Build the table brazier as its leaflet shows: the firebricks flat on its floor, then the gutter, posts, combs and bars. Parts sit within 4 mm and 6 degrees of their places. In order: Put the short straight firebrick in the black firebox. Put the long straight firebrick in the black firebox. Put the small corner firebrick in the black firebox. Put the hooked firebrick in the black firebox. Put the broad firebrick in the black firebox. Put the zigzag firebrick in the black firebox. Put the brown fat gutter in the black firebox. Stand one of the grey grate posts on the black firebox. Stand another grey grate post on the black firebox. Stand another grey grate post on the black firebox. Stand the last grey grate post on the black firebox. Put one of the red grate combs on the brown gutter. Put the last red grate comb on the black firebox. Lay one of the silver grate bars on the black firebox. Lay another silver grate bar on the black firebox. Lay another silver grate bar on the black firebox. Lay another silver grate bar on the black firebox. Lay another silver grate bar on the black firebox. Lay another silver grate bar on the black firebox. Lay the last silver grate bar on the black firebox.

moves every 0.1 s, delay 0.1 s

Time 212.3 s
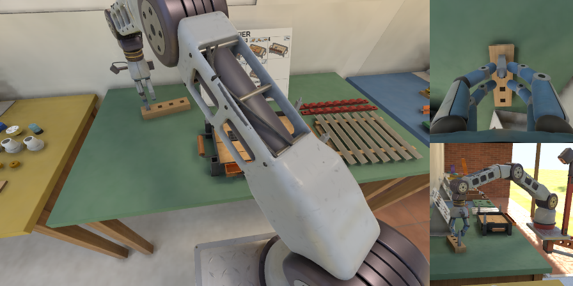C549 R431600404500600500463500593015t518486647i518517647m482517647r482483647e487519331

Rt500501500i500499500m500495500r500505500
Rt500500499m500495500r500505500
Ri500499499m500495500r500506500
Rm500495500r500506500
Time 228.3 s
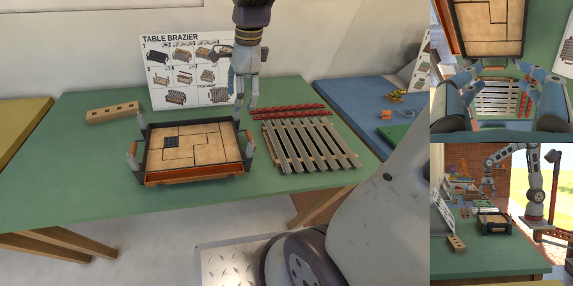C549 R520572361500600500486500599065t518459646i518541646m482541646r482459646e539466278

R539502535t500499500i500502500m500502500r500498500
R539502535t500496500i500504500m500504500r500496500
R539503535t500499500i500501500m500501500r500498500
R539507535t500496500i500504500m500504500r500496500
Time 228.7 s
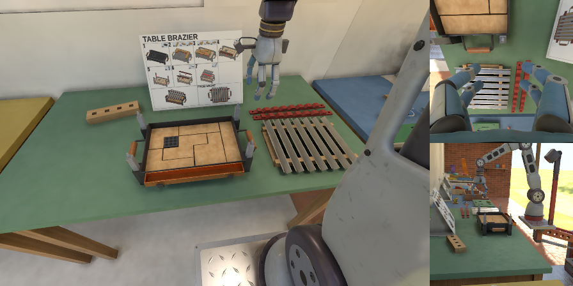C549 R536573376500600499486500599072t518456646i518544646m482544647r482456647e541469290

R539510534t500499500i500502500m500502500r500499500
R537515534t500496500i500504500m500504500r500496500
R534518535t500499500i500501500m500501500r500499500
R534520534t500496500i500504500m500504500r500496500
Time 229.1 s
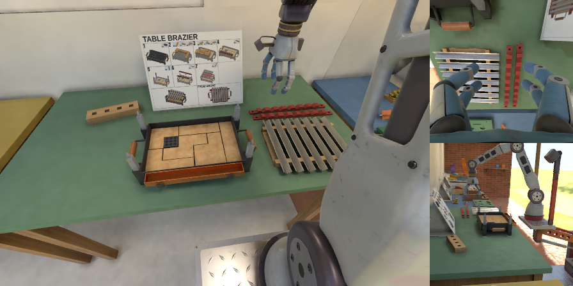C549 R552578391500600499486501599078t518453646i518547646m482547647r482453647e546475304

R535520533t500499500i500501500m500501500r500499500
R535521532t500497500i500504500m500504500r500496500
R534522533t500499500i500501500m500501500r500499500
R534522533t500497500i500503500m500503500r500497500
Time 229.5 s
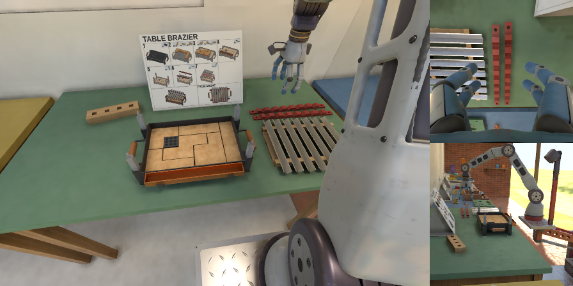C549 R567587405500600499486501599083t518450646i518550646m482550647r482450647e553484319

R533524532t500499500i500501500m500501500r500499500
R528531527t500497500i500503500m500503500r500497500
R521538521t500498500
R512538511
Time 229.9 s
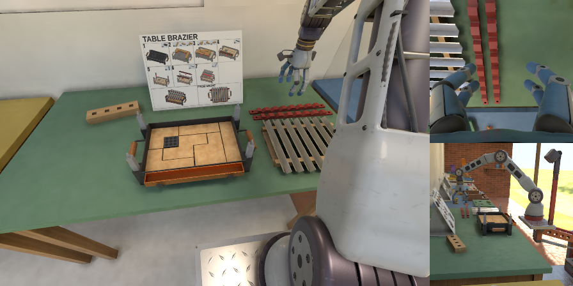C549 R580599418500600499486501599088t518448647i518552647m482552647r482448647e560496332

R505534503
R501524499
R501516500
R501507500
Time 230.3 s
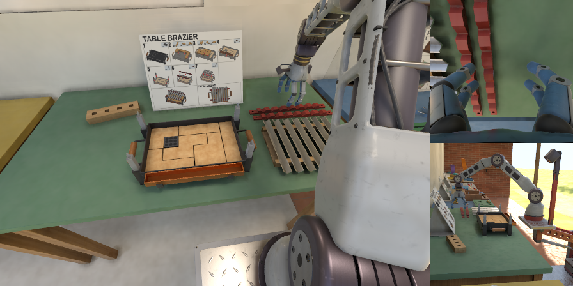C549 R582611419500600500486500599090t518447647i518553647m482553647r482447647e563504338

hold
hold
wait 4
R500501500
R500503500
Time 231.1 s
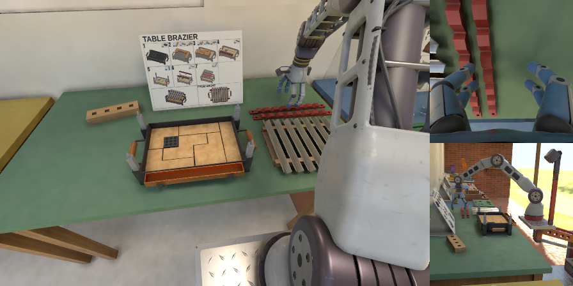C549 R582613419500600500486500599090t518447647i518553647m482553647r482447647e563504339

R500505500
R500506500
R499506500
R499506500
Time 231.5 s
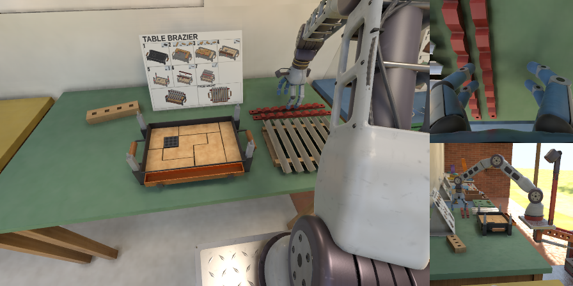C549 R582615419500600500486500599090t518447647i518553647m482553647r482447647e563505339

R500506500500501501500
R500506500
R500506500
R500505500
